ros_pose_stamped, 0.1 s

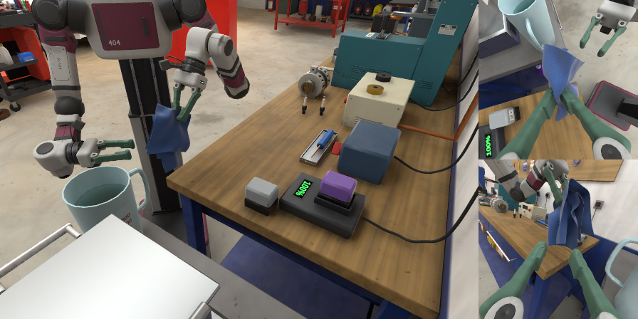R 417 -25 999, 8 100 2, 100 -8 0, 40. L 419 134 1091, 41 -39 -82, -74 -67 -5, 3. Camera 1132 157 1453, -79 16 -59, 20 98 0
right_pose: {position: {x: 0.4170, y: -0.0253, z: 0.9995}, orientation: {x: -0.516, y: -0.475, z: -0.524, w: 0.484}}
right_gripper: {position: 0.0398}
left_pose: {position: {x: 0.4188, y: 0.1339, z: 1.0905}, orientation: {x: 0.870, y: -0.393, z: 0.281, w: 0.098}}
left_gripper: {position: 0.0030}

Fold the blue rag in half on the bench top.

right_pose: {position: {x: 0.4160, y: -0.0077, z: 0.9973}, orientation: {x: -0.526, y: -0.459, z: -0.539, w: 0.472}}
left_pose: {position: {x: 0.4188, y: 0.1338, z: 1.0906}, orientation: {x: 0.870, y: -0.392, z: 0.282, w: 0.098}}
left_gripper: {position: 0.0010}
